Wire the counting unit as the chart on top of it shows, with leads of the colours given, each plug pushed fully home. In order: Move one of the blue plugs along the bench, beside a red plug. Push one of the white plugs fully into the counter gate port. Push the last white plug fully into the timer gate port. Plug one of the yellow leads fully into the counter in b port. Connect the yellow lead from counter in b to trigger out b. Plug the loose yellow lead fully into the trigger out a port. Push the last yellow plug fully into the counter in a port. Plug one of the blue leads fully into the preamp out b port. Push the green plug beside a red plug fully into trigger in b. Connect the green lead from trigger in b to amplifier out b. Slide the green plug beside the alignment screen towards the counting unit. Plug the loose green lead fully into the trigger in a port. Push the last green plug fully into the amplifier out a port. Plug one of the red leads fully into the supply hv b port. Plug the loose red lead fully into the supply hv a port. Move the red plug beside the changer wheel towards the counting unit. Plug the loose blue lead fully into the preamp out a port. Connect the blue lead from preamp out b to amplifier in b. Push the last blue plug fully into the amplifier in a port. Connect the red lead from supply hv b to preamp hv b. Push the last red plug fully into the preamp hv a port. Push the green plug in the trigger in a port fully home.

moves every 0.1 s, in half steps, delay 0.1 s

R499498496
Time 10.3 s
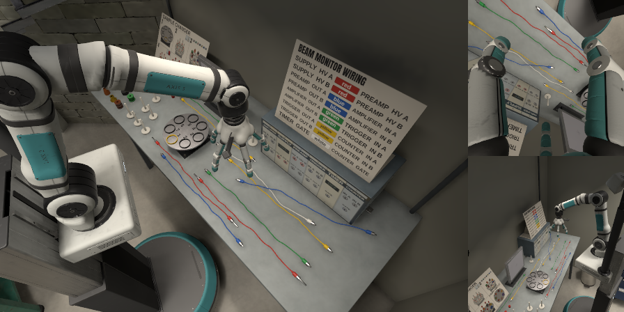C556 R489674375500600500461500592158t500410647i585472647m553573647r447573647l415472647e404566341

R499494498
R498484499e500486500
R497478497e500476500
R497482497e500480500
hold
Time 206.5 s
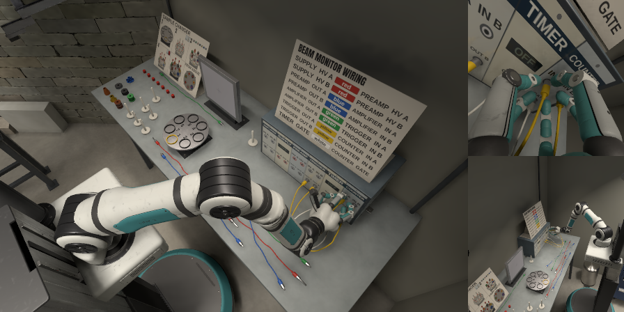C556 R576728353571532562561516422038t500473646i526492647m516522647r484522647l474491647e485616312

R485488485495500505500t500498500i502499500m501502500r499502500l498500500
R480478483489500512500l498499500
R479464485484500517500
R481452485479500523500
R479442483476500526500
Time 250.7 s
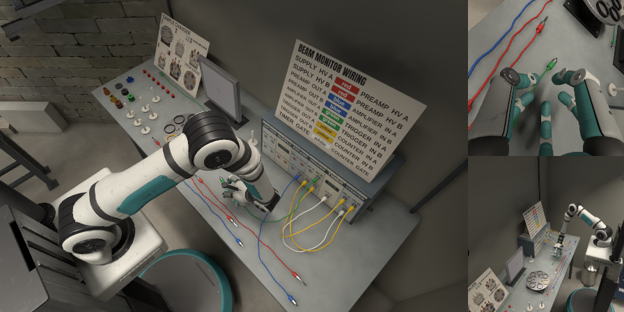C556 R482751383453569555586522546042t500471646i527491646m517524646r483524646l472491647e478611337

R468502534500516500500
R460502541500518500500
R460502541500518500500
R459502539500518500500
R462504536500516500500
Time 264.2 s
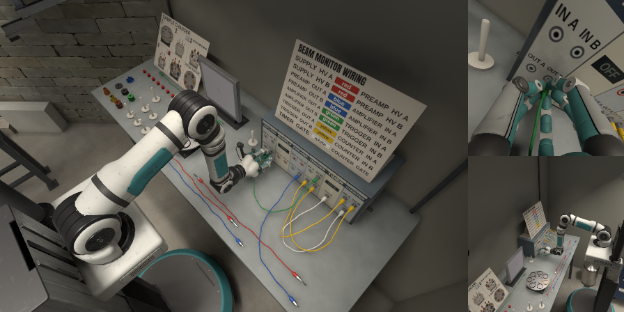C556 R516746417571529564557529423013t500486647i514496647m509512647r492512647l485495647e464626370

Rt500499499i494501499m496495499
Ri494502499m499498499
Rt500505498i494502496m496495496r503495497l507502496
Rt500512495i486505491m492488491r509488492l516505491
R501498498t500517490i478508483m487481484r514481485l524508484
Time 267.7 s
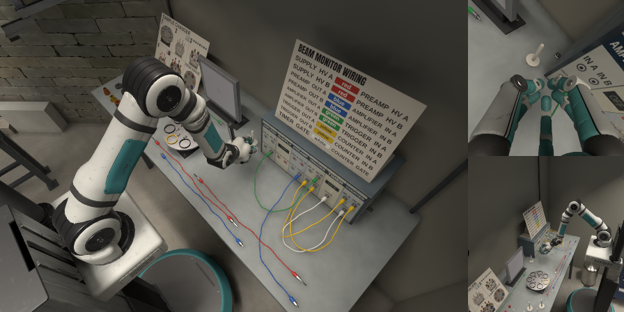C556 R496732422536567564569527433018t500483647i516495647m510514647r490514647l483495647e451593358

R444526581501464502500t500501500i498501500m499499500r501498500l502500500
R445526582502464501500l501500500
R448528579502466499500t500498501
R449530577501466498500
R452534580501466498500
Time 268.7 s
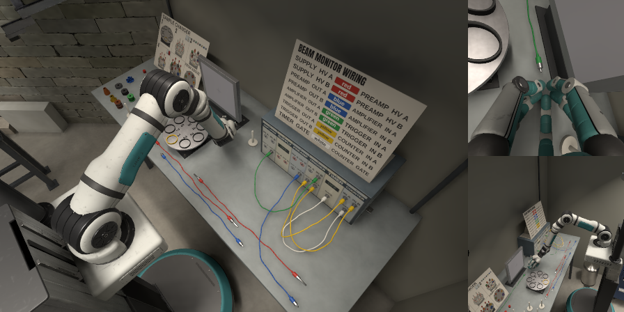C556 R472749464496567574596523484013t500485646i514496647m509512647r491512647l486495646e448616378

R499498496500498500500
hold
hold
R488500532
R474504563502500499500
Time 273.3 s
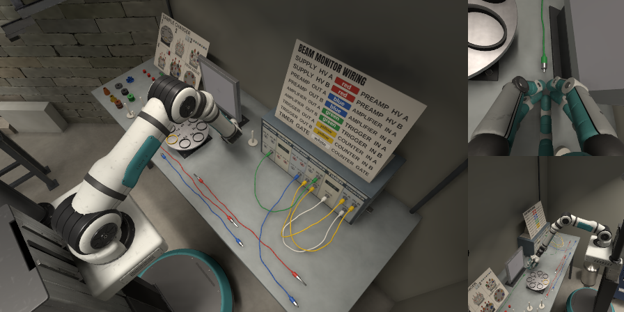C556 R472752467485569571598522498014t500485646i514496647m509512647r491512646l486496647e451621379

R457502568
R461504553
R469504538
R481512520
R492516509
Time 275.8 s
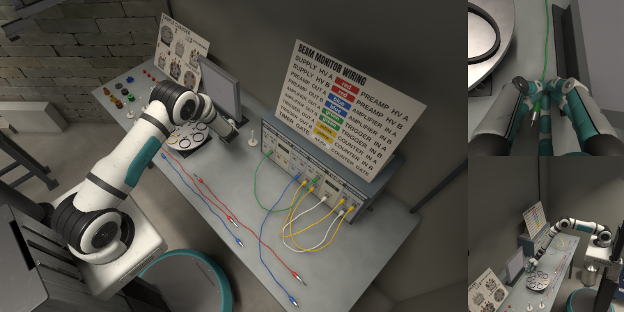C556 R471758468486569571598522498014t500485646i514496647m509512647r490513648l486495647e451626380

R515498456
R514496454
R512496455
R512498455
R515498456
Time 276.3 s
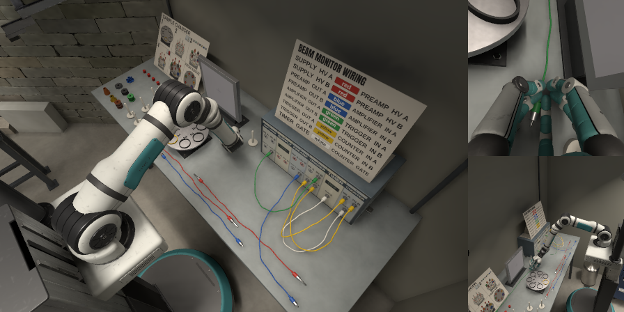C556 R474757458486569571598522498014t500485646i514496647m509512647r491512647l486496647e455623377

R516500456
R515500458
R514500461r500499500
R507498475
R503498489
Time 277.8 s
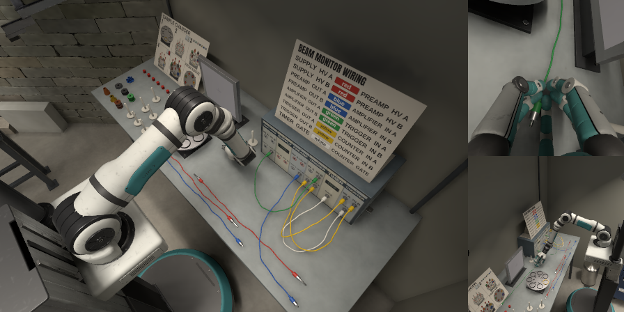C556 R481758441476569568597522512013t500485646i514496647m509512647r492512647l487496646e464622368

R515498473500474500500r499499500
R514500475500472500500
R511500480500478500500
R509498487500484500500r499499500
R506498492
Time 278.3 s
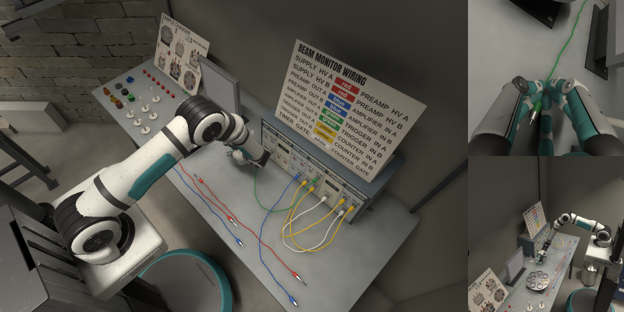C556 R484758434461569560591522535013t500485646i514496647m509512647r492512647l486495647e469626364

hold
Rr499499500
hold
R499496498
R499486498
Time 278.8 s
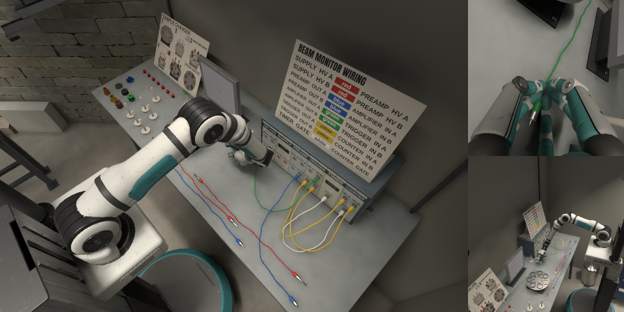C556 R485758433458569559590522538013t500485646i514496647m509512647r492512647l486495647e470627363

R499470498t500498500i502499500m501501500r498500500l497501500
R497450497t500495500i505498500m503504500r497504500l495498500
R497436497501502502500t500499501i502499500m501501500r500502500l500499500
R497446497504512507500t500497500i504499500m502503500r498504500l498498500
R497464497510524514500t500495500i505498500m504505500r497505500l496498500
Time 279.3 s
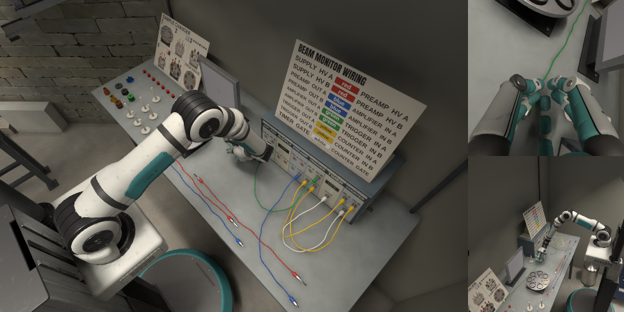C556 R484748433459569559590522537019t500482647i517495647m510514647r489513647l482495647e468618362

R496472495513530515500t500491500i509497500m506507500r495508500l492497500
R496474493513530515500t500490500i510497500m506508500r494509500l491496500
R495474495513530515500
R495474495512532513500
R495474495510534512500m501502500
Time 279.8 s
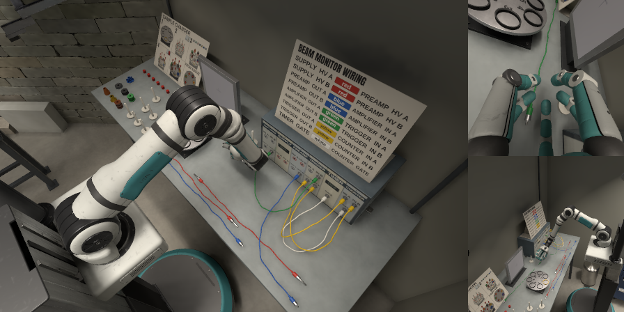C556 R483740433468557575594532516039t500472647i526492647m516522647r484522647l474491647e467612358

R493474496510534512500
R491474498509534510500
R489474499508534506500
R487474499507534504500
R489476499507536504500
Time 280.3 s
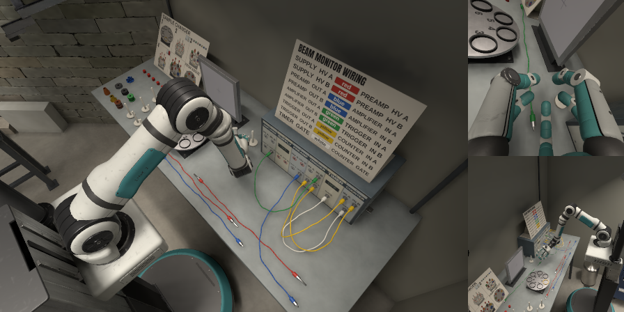C556 R482732433492548587590541486042t500471647i528491647m517524647r483524647l473491647e462604359

R490476501506536500500
R490478501504536499500
R488480501503534497500
R486484502502534493500
R488484501500532492500
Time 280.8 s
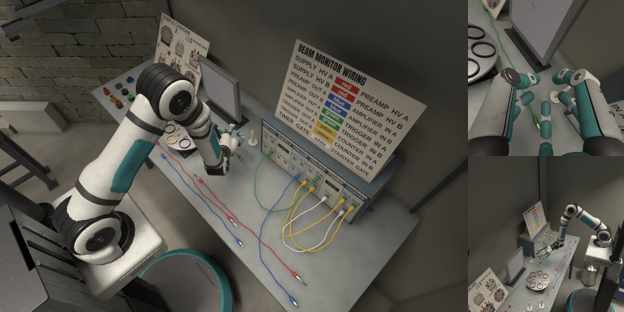C556 R480727434519544588582542461042t500471647i528491647m517524647r483524647l473491647e454600363

R488486503499532490500
R488490503499532488500
R488492503498530486500
R489492505498530486500
R489496505496530487500
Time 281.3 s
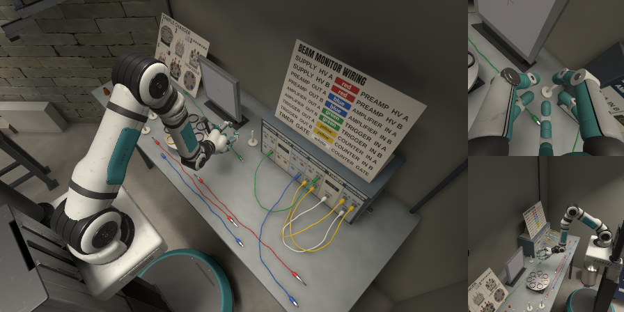C556 R478724435550541576570532436042t500471647i528491647m517524647r483524647l473491647e437598374

R489498505496530487500
R489500505498532486500
R487504506499534488500
R490508507499534488500
R490510507499534490500
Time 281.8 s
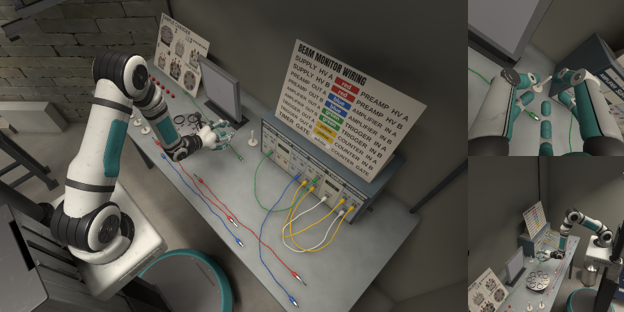C556 R475724436572537559554524419042t500471647i528491647m517524647r483524647l473491647e425601381

R491510507502536491500
R491512505502538493500
R493514504503538495500
R493514504504536499500
R494512502504536501500
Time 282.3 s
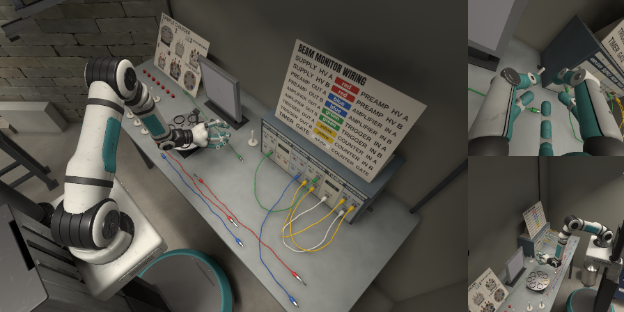C556 R474728438590530531526521406042t500471647i528491647m517524647r483524647l473491647e413611389

R494514502505536505500
R496516501506536507500
R497516503508536506500
R499514502509536508500
R499516502508534512500
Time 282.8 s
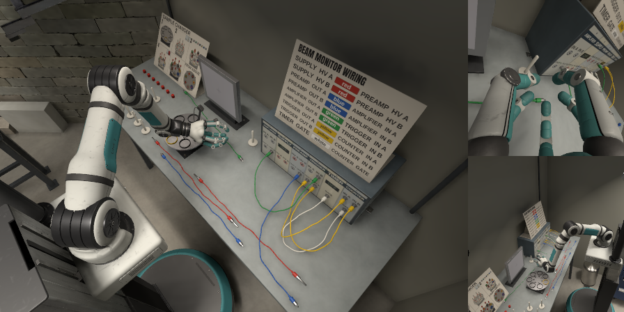C556 R472733438594533501492527404042t500471647i528491647m517524647r483524647l473491647e410620393

R499516502508532512500
R499516502510532512500
R498516501508532514500
R500516500509532516500
R502516499509532518500
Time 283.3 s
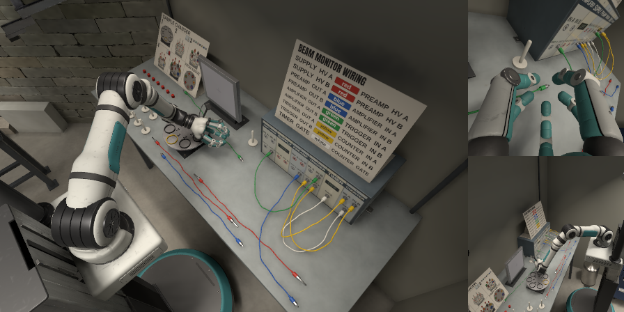C556 R472738439586545475459531414042t500471647i528491647m517524647r483524647l473491647e412627395

R502516499509530518500
R503518497509530518500
R503518497510530520500
R502516499510528520500
R501514498507524519500
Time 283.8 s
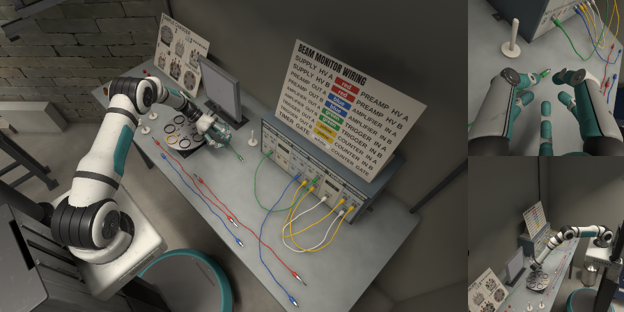C556 R472744439567561457431528433042t500471647i528491647m517524647r483524647l473491647e418632395

R501512498506520515500
R503506497505512509500
hold
hold
hold
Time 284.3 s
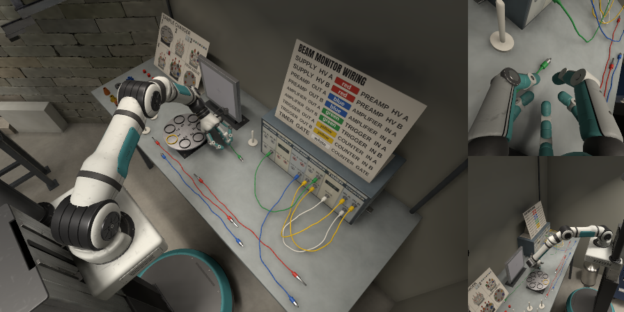C556 R472747439553570451419523445042t500471647i528491647m517524647r483524647l473491647e422635395

R499498498
R503498497
R515502487
R529506479500502500500
R538508473
R538508473500502500500
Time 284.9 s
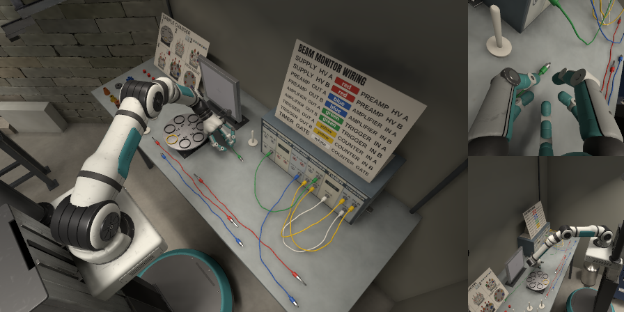C556 R476748436552570451419523446042t500471647i528491647m517524647r483524647l473491647e424635395

R537508475500502500500
R537508475
R537508475500502500500
R533508476
R525512478
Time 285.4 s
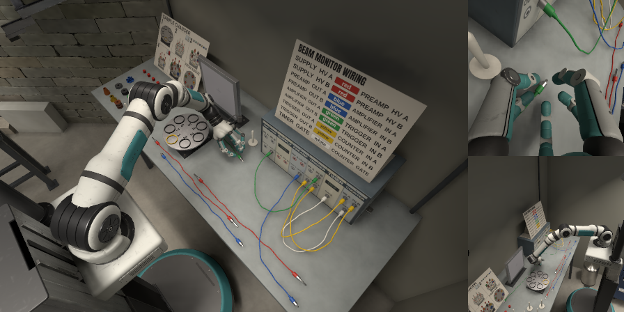C556 R486751430551570450418522447042t500471647i528491647m517524647r483524647l473491647e430635393

R515514481
R507516490
R503514495
R501512496
R499508496t500502500i498500500m499498500r501498500l503501500
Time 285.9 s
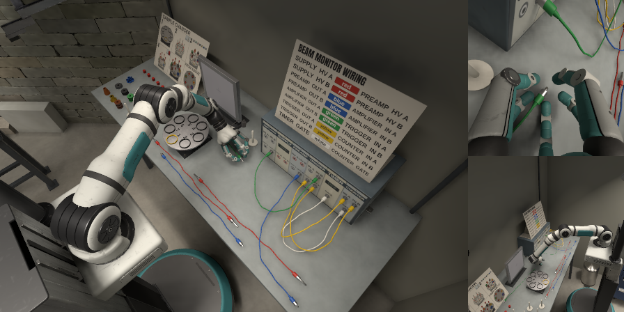C556 R489756427551570450418522447042t500471647i528491647m517524647r483524647l473491647e433638392

R499504496t500506500i495501500m497495500r503496500l506502500
R499504496t500509500i491503500m495493500r504493500l508504500
R499506496t500511500i489504500m494491500r505492501l505503500
R499506496t500505500i495502500m497495500r502496501l505503500
R499504496t500504500i494502500m496495500r498501500l505503500
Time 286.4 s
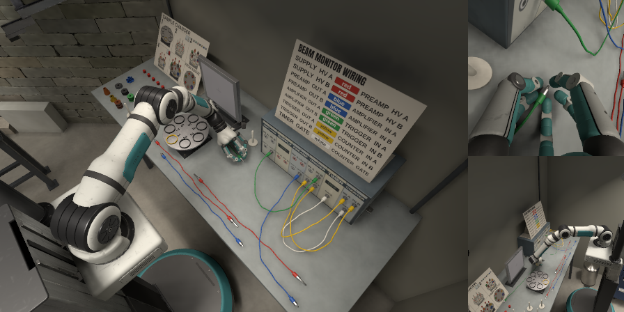C556 R489758427551570450418522447024t500481647i520494647m512517647r489518647l481492647e433639392

Rt500502499i497501498m498497498r500496498l504503498
Rt500503498i495502497m497496497r501494497l505504497
Rt500504498i494502497m496495497r502492498l506504497
Rt500505498i494502497m496495497r503491497l507505496
R501488498t500507497i490503495m494492495r505488494l511507494
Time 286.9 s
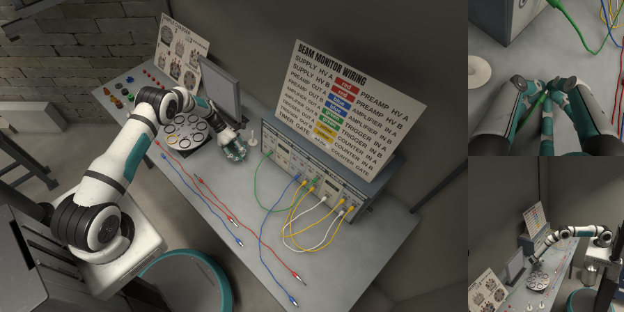C556 R489758427551570450418522447013t500486645i512496644m507510644r493516646l485491646e433640392

R501476498t500505498i494502497m497495497r503490495l509507495
R499464498t500505497i493502495m496494495r504488493l511508493
R498458499t500505497i493503495m496494496r504487493l511508493
R498454501t500506497i492503495m496493496r504486493l511508493
R499448498499498498500
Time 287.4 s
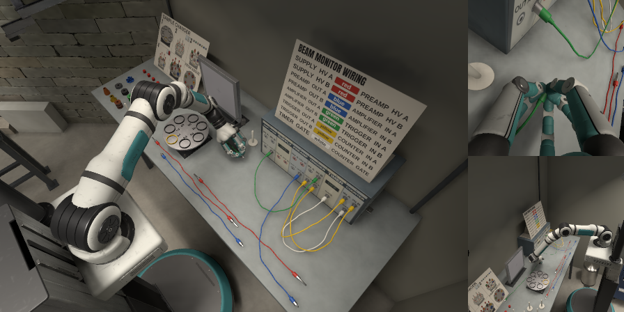C556 R489751427551570450418522447008t500489644i509497642m505508642r495515645l488492645e433634392

R506440484496488493500
R512436463490476488500
R520442438488472489500
R524452418487476491500
R530466408486482494500
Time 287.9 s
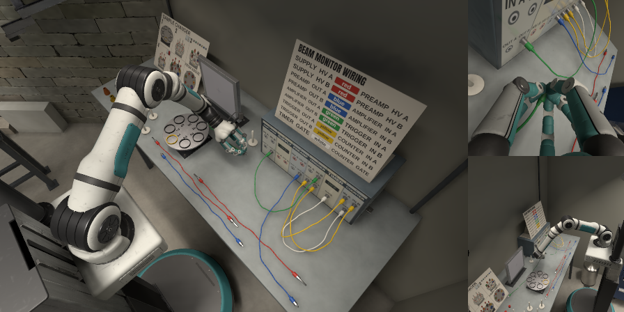C556 R493735418564562455430524433007t500490644i509497643m505508643r495515645l488492645e431617388

R533474405486486496500
R537480402487490499500
R538482400487492499500
R540486399490494501500
R540490399492496502500
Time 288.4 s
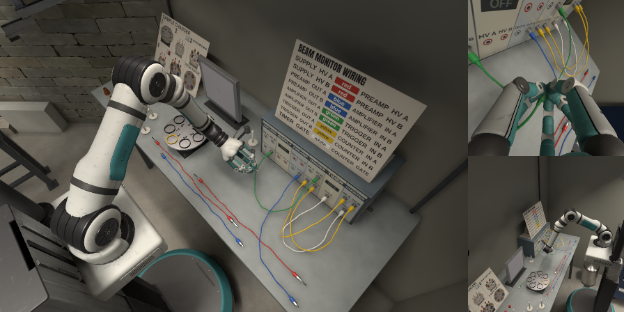C556 R502729392571556456439516422007t500490644i509497643m505508643r495515645l488492645e436604379

R540494399495496504500
R538494400495498504500
R537496402497498503500
R535496403497498503500
R534496401499500504500
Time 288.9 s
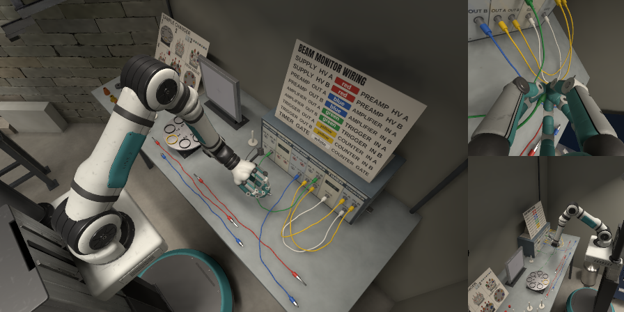C556 R513728365570556456441511420007t500490644i509497643m505508643r495515645l488492645e447597367

R536496400502500506500
R536498400504500505500
R538498402505498505500
R543496402507494504500
R544494408510490505500
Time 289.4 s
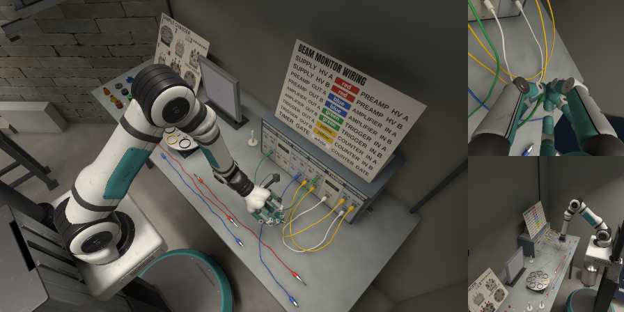C556 R523728338568561459442510419007t500490644i509497643m505508643r495515645l488492645e457592351

R540490430512484505500
R534486457512478505500
R526482490512470505500
R520482517509466504500
R515480537507464502500
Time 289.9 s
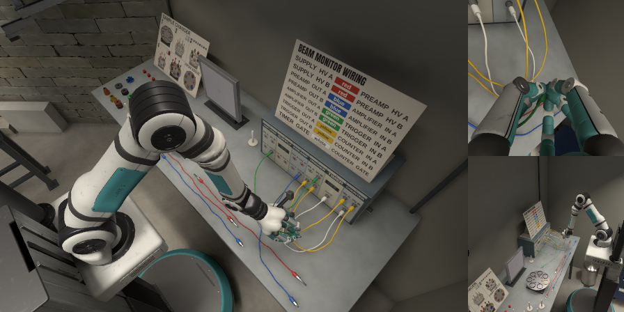C556 R533725327571568480459516410007t500490644i509497643m505507643r495515645l488492645e461586331

R510480551505464503500
R509480560505464503500
R509480566502464501500
R508480571501462502500
R511482576501462502500
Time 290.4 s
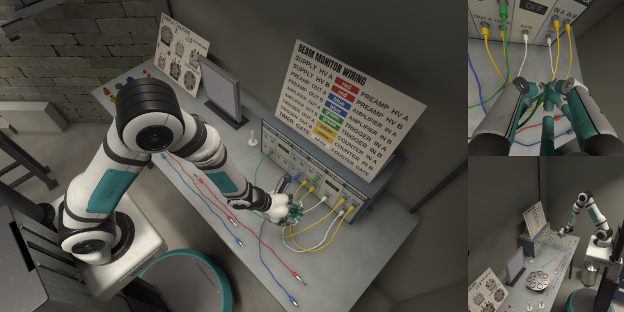C556 R536720343571570506490518402007t500490644i509497643m505507643r495515645l488492645e458582328

R514484577500464500500
R514490579498464499500
R516498579496462499500
R520504576494464500500
R525512572492464500500
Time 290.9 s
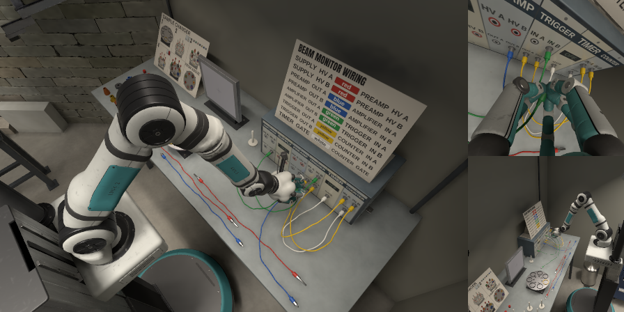C556 R540718366565571527524515404007t500490644i509497643m505507643r495515645l488492645e457582331

R530520568490466501500
R528528548492472500500
R523528529494480500500
R512516511
R503504503
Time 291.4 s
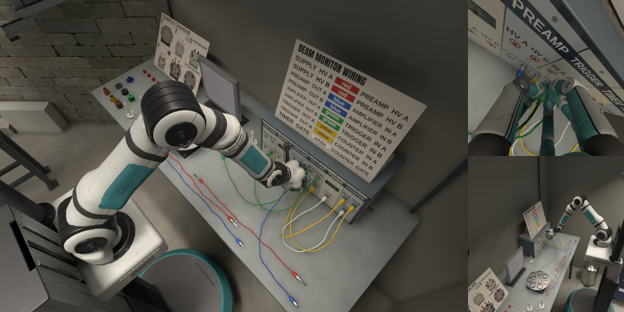C556 R548725380557574537547507412007t500490644i509497643m505507643r495515645l488492645e464590336

hold
hold
hold
hold
hold
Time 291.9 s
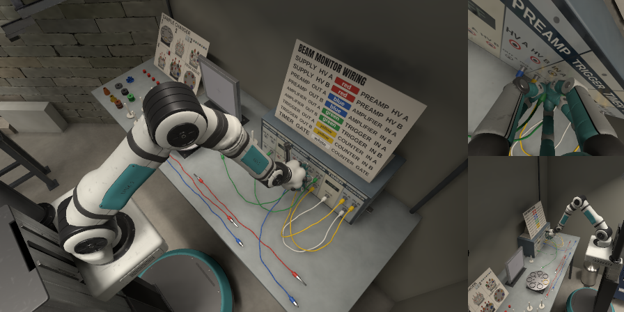C556 R548725380557573537547508412007t500490644i509497643m505507643r495515645l488492645e465591336

hold
hold
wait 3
R505498509498490501500
R511500518498482501500
R512502513500488500500
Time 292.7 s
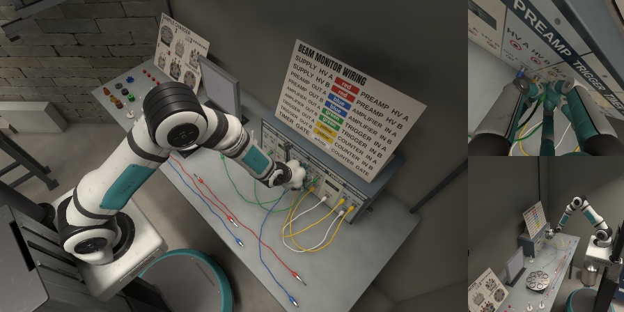C556 R548725382555574539551507415007t500490644i509497643m505507643r495515645l488492645e466592336

R506500507500496500500
R505496503
R503496503
R504496505
R504494507r504487493
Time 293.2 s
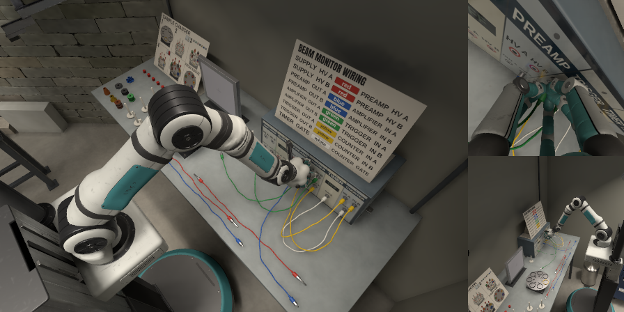C556 R550726383554574541554507416007t500490644i509497643m505508643r495515645l488491645e466593336

R504496505
hold
hold
hold
hold
